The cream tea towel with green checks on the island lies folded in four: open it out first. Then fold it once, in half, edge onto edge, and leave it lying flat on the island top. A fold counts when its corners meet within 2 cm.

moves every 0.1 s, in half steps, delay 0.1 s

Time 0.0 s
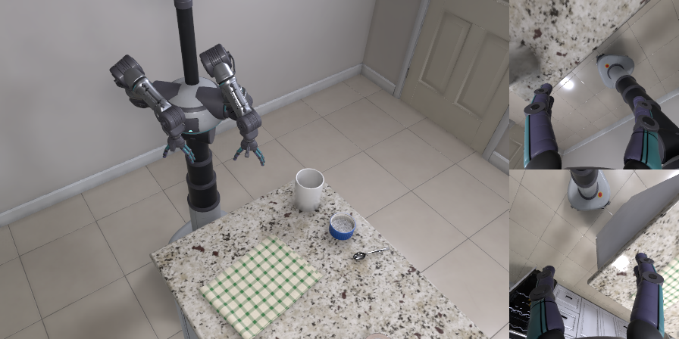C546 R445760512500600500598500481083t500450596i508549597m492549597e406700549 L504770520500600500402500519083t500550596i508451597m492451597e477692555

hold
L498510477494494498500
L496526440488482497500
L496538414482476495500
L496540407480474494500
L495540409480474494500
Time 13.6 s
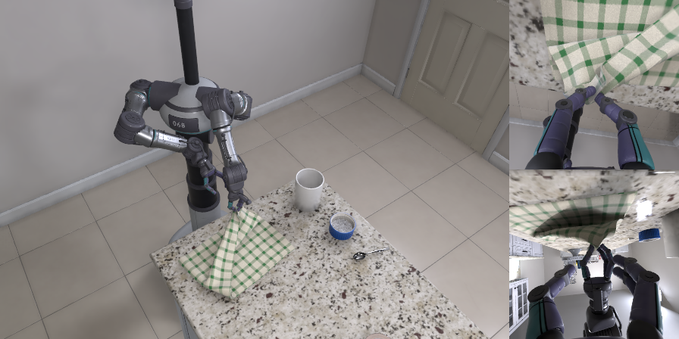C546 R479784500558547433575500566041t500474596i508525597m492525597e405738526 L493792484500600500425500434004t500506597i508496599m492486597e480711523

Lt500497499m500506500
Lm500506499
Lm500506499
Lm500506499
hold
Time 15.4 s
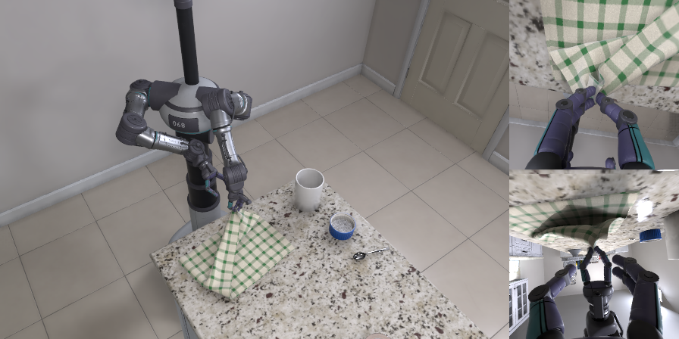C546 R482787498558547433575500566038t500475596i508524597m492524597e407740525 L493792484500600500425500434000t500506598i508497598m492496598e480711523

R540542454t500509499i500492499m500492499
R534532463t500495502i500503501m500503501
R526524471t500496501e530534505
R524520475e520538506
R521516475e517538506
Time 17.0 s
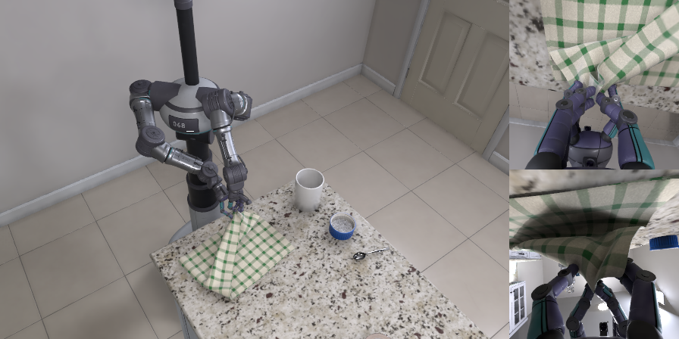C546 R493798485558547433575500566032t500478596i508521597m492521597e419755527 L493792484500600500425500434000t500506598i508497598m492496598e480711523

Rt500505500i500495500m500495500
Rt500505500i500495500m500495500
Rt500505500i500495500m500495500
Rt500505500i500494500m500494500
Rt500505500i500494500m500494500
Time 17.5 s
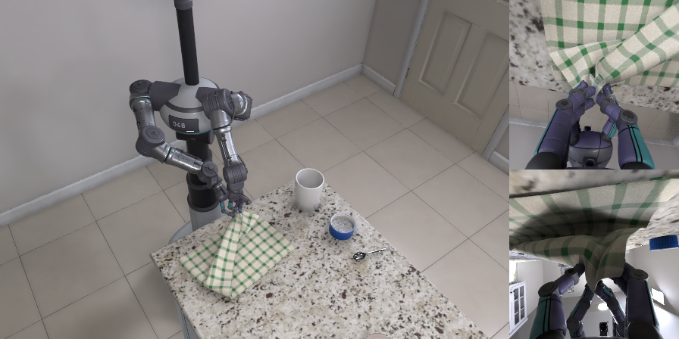C546 R493798485558547433575500566017t500485596i508514597m492514597e419755527 L493792484500600500425500434000t500506598i508497598m492496598e480711523

Rt500505500i500494500m500494500
Rt500505500i500494500m500494500
Rt500505500i500494500m500494500
Rt500506500i500494500m500494500
Rt500506500i500494500m500494500
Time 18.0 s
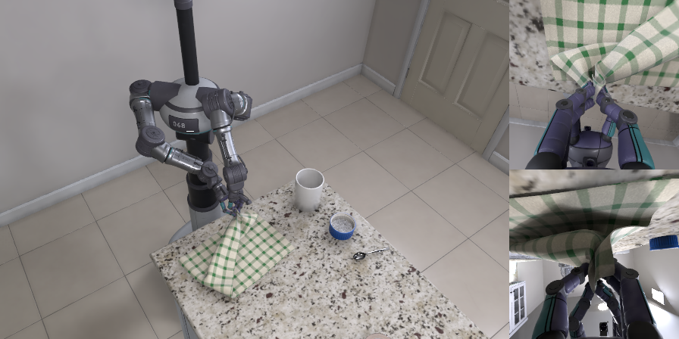C546 R493798485558547433575500566003t500492596i508506597m492506597e419755527 L493792484500600500425500434000t500506598i508497598m492496598e480711523

Rt500506499i500493499m500493499
Rt500507499i500493499m500492499
Rt500505498i500495498m500494498
Rt500511495i500491495m500490495
Rt500515492i500487493m500487493
Rt500516492i500486493m500486493
hold
Lt500487493i500511494m500509495
Lt500500498i500498499m500496499
Lt500517499i500481499m500481500
Lt500523498i500475498m500475499
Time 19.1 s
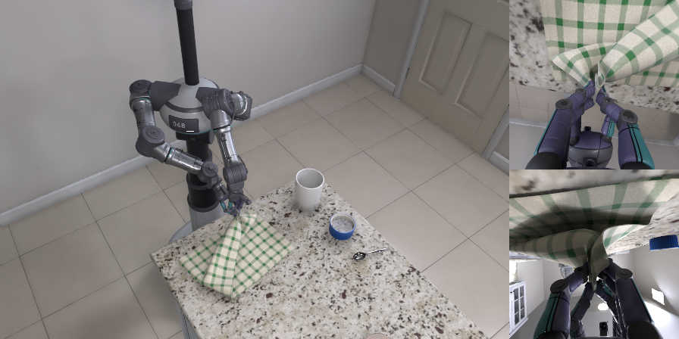C546 R493798485558547433575500566000t500494597i508503598m492504599e419755527 L493792484500600500425500434000t500507597i508496598m492495598e480711523

Lt500522499i500477499m500478499
Lt500512499m500478499
Li500494499m500479499
Lm500479499
Lm500481499
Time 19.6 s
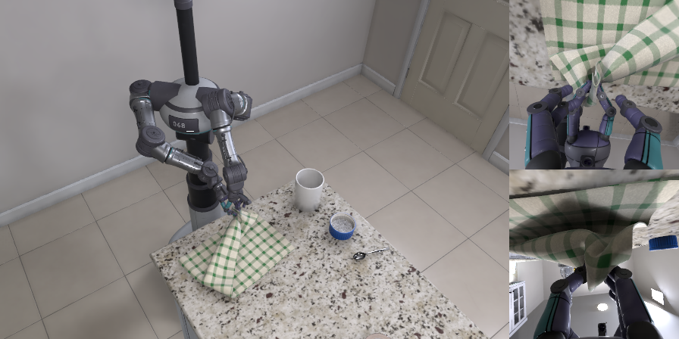C546 R493798485558547434575500566000t500494597i508503598m492505599e420755527 L493791484500600500425500434044t500530596i508471597m492478595e480711523

Lm500499500
L503494499m500507501
L509480494
L517470489
L523474484m500503501
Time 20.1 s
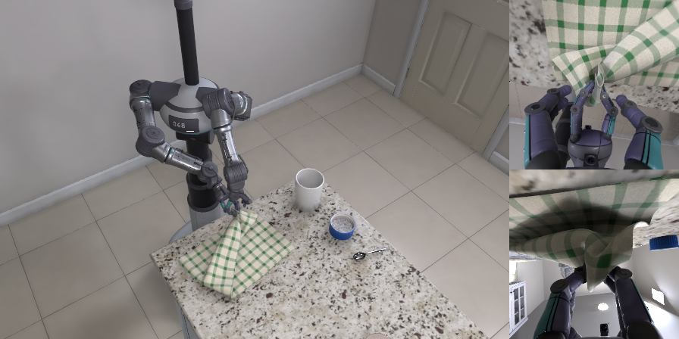C546 R493798485558547433575500566000t500494597i508503598m492504599e419755527 L494790484500600500425500434049t500530596i508471596m492468596e480710523

L535486475498500499500
L556500462493498496500
L572514449488496492500
L579526444487496491500
L579536444488496490500
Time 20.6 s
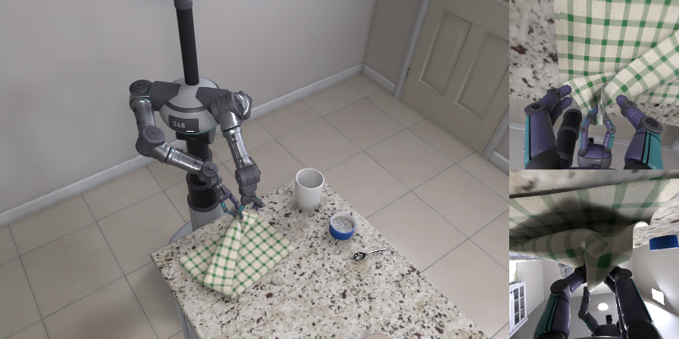C546 R493798485558547433575500566000t500494597i508503598m492504599e419755527 L506788475503600496426500433048t500530596i508471596m492471597e487714519

L575544447491496492500
L569556449493498496500
L564568453
L549560465
L524530485
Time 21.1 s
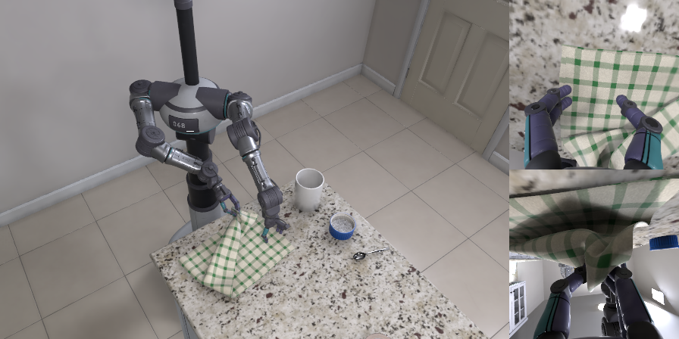C546 R493798485558547434575500566000t500494597i508503598m492504599e419755527 L526801461509599489428499431048t500530596i508471596m492471597e501733510

L505506496
hold
hold
Lt500489500i500491500m500488500
Lt500478500m500489501
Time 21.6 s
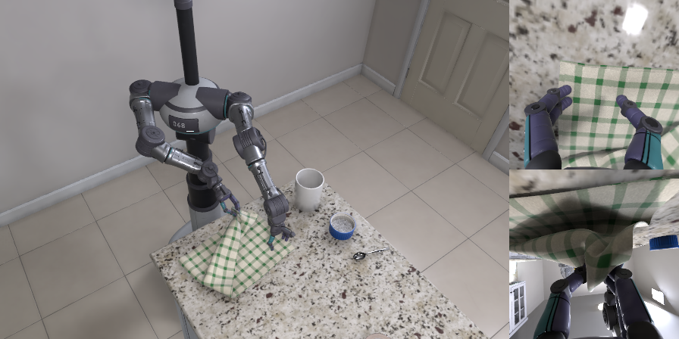C546 R493798485558547433575500566000t500494597i508503598m492504599e419755527 L529805459509599489428499431048t500530596i508471596m492471597e504739509

Lm500490500
Lm500491500
Lm500491499
Lm500492499
Lm500494499
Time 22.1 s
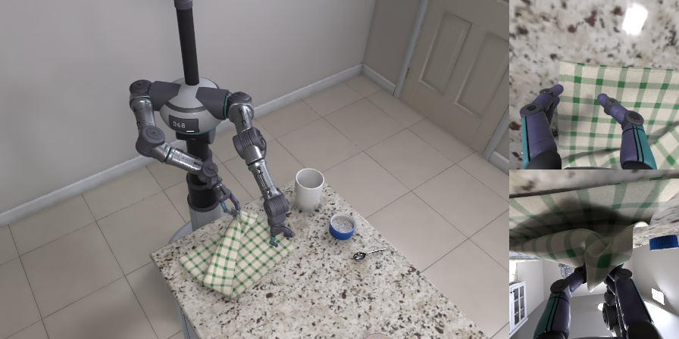C546 R493798485558547434575500566000t500494597i508503598m492504599e419755527 L529805459509599489428499431039t500509596i508462597m492455597e504739509

hold
hold
L499526497500504500500
L499548494500506500500
L501542496
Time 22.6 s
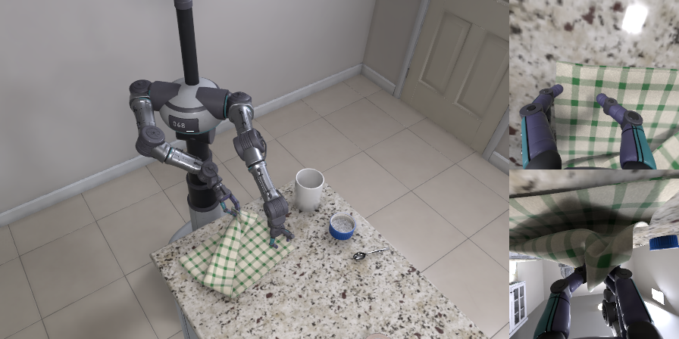C546 R493798485558547433575500566000t500494597i508503598m492504599e419755527 L529809458509599489426499432042t500508596i508462596m492449596e504741509

L501524498
L500512500
hold
hold
Li500506500
Li500519500
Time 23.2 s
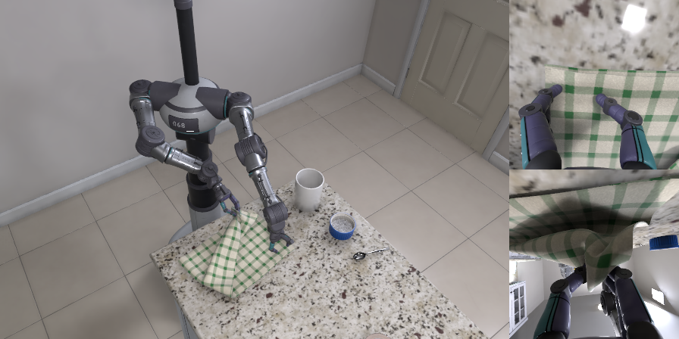C546 R493798485558547433575500566000t500494597i508503598m492504599e419755527 L529813458509599488426499433042t500507595i508461596m492448596e505747508

Li500520502
Li500520501
Li500519500
Li500520499
Li500519498
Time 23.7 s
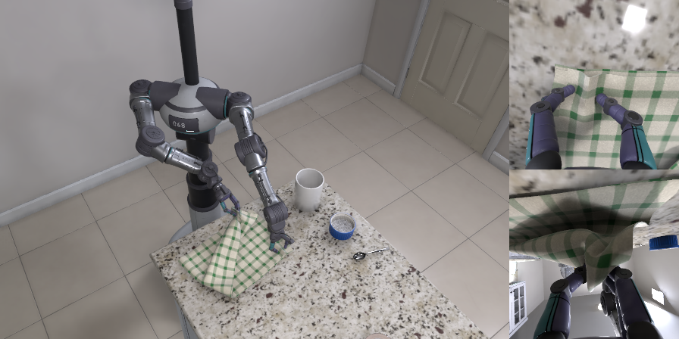C546 R493798485558547433575500566000t500494597i508503598m492504599e419755527 L529813458509599488426499433035t500508596i508476598m492449596e505747508

Li500517498
hold
Li500509498
hold
hold
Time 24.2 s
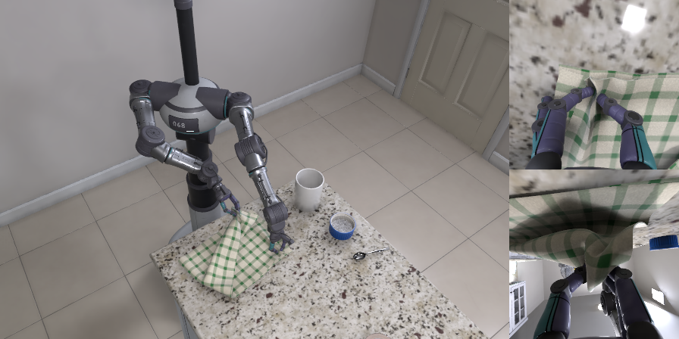C546 R493798485558547433575500566000t500494597i508503598m492504599e419755527 L529813457509599488426498433025t500508596i508495596m492449596e505747508

hold
hold
L501500503t500498500i500501501m500505500
L501498503t500497500i500503501m500507500
L502494501t500496500
L500490500t500496500i500505500m500505500
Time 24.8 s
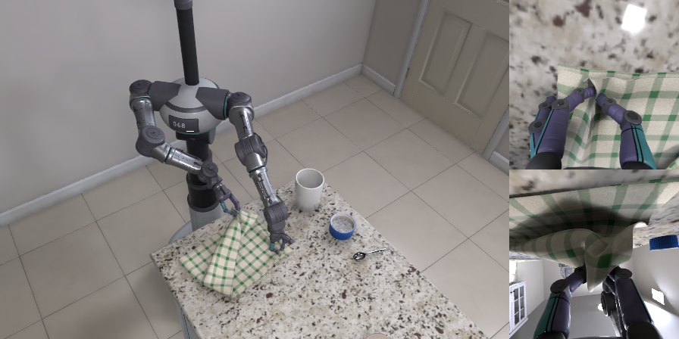C546 R493798485558547434575500566000t500494597i508503598m492504599e419755527 L529813458508599488426498433021t500507596i508496597m492455597e505746508

L500486500t500495500i500506500m500505500
L497480501t500494500m500505500
L491462503t500493499m500505500
L482444505t500492499m500505500
L480434506t500496498m500505500
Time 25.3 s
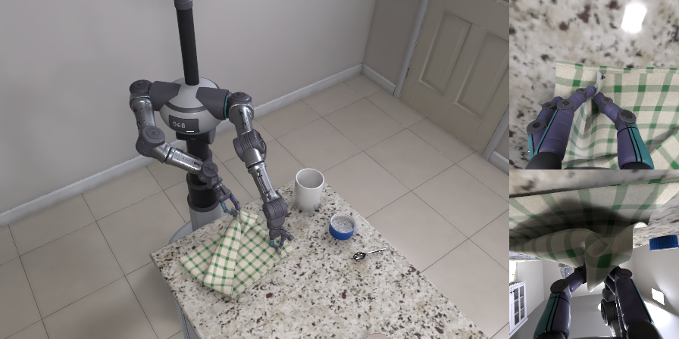C546 R493798485558547434575500566000t500494597i508503598m492504599e419755527 L528806458509599488426498433015t500505598i508496599m492462597e504742509

L478432505m500505500
L478432505m500505500
L481436504m500505500
L488460504m500505500
Lm500505500
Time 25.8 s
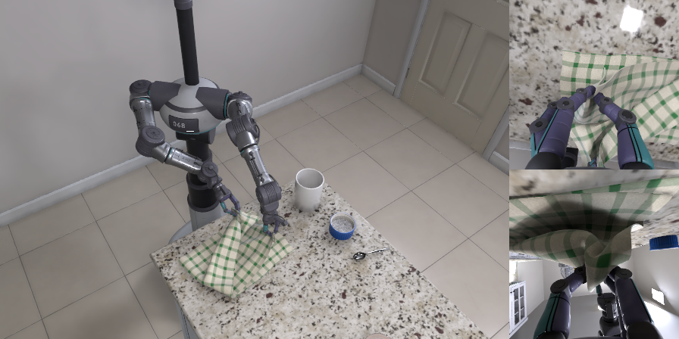C546 R493798485558547433575500566000t500494597i508503598m492504599e419755527 L522789459509599488426498433011t500505597i508496600m492469597e499728511

Lm500505500
Lm500505500
Lm500505500
Lm500505500
Lm500505500
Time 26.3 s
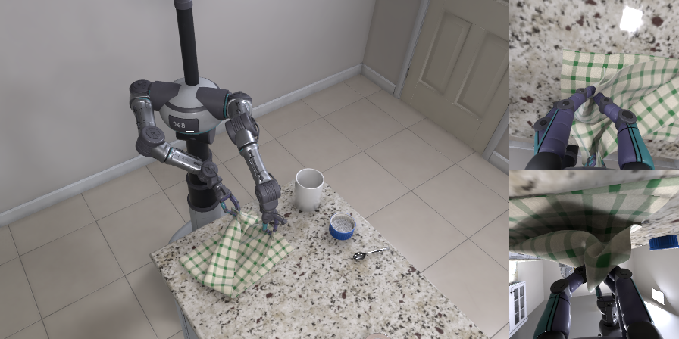C546 R493798485558547433575500566000t500494597i508503598m492504599e419755527 L522789459509599488426499433008t500505597i508496600m492476597e498726512

R499494502501500498500 L502494501497500501500m500505500
R485466505503506488500 L513468509488494504500m500505500
R468434508506512476500 L525440516478488507500m500505500
R459418511508514469500e428494489 L530428520475486510500m500505500
R457414510509516468500e432504494 L530426520472488510500m500505500
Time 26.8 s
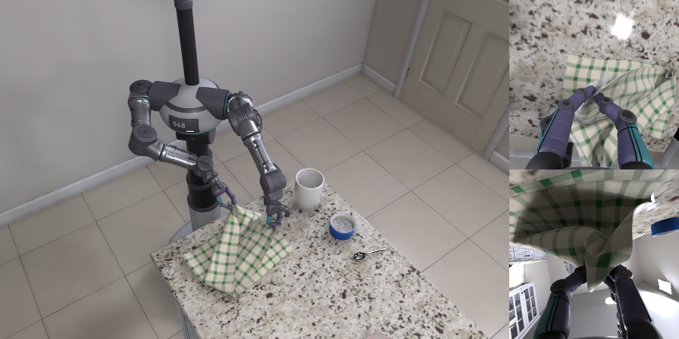C546 R489789486560542432578488561000t500494597i508503598m492504599e414752526 L526781461506597478430488430004t500505597i508496599m492483597e500719515

R458414509509516468500e442496498 L531426518472486510500m500505500
R460416510509514468500 L533426519473486511500m500505500
R459416511508514469500 L532428521473486511500m500505500
R461414513508516469500 L530428520473486511500m500505500
R465414513509516468500 L532426521472486510500m500505500
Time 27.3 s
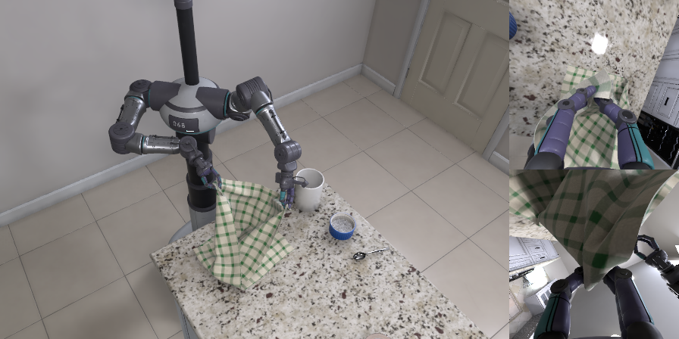C546 R478766488560531426578460548000t500494597i508503598m492504599e398750525 L534761466501589454442463427001t500505598i508497599m492489597e507704529

R467414514509514468500 L532422521472486510500m500506500
R467414514508514469500e472484506 L531420522471484512500m500506499
R467414514508516469500 L531420522469484511500t500497498m500506499
R469414515508516469500 L533422522469484511500m500507499e512482551
R471412519508514469500 L533422522471484512500e498486539
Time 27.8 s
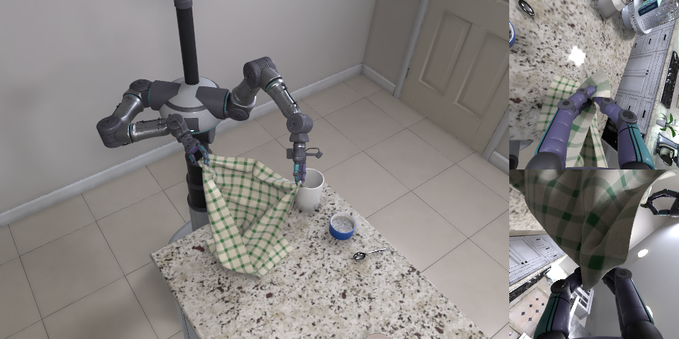C546 R469742492557520420569435533000t500494597i508502598m492504599e390744527 L543740471500573432457439434000t500506598i508497599m492494597e512696544

R472412517508514469500 L531420522471484512500m500506499e485486526
R474412519508514469500 L528420523469486511500t500497498m500507499e476486518
R478412519508514469500 L525420524469486511500t500495498i500507497m500503499e473490511
R484412521507514471500 L522420524471484512500t500491496i500510495m500505497e473492509
R489414521508514474500 L517418525471484512500t500486493i500513493m500508495e473492509
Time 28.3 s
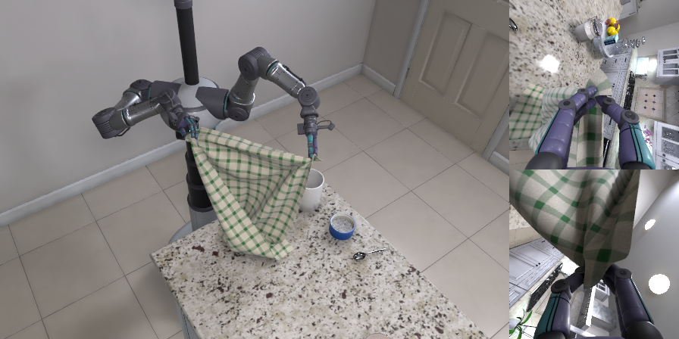C546 R462719497550511414551416519000t500494597i508502598m492504599e389736528 L551718477504552415473418449000t500507597i508498599m492498598e509692551

R492416523508514474500e517444514 L516418527471486512500t500485492i500514493m500509495e474492507
R496416524508512474500e514432523 L512418529472486510500e473494501
R501414524508512474500e514426533 L509418530472486510500e470498495
R501416524508512474500 L507416529472486510500i500513493e471500490
R501416524506512476500e525440535 L509418527471484512500e475502486
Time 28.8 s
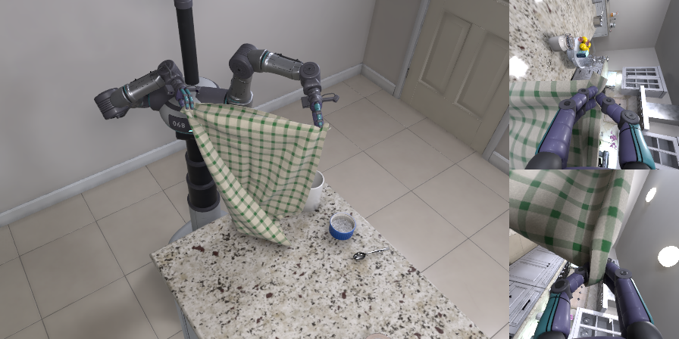C546 R461696503542506409530405507000t500494597i508503598m492504599e393720533 L554696484512528405488405470000t500507597i508499599m492498597e501691552

R503420521505510477500e521440540 L507422526475486510500e483504486
R503424521505510482500 L505426522480490509500e491504485
R502428518503506488500e521454540 L504430519486492507500e502506482
R502432516500504493500e519460541 L506436516490494505500e510506485
R502432516499502494500 L505438515491494503500e519504493
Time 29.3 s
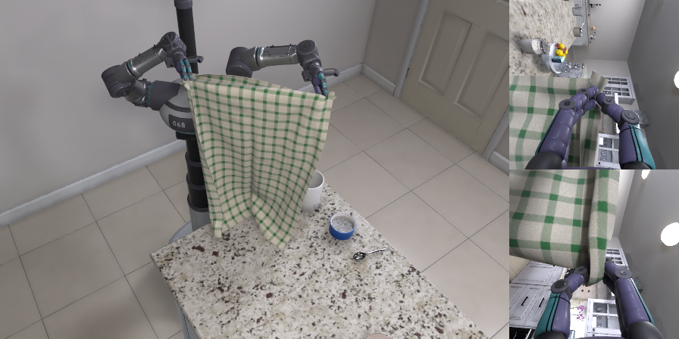C546 R461675508535504406514401501000t500494597i508503599m492504599e400705543 L555675491520511403497401488000t500507597i508499599m492498596e497691548

R502434516502502494500 L505436515491494503500e524500504
R500434514502502494500e530466546 L506436513490494505500
R501438513501504496500e533470548 L504440512491496503500
R499460509 L503462509
L502486504499498502500
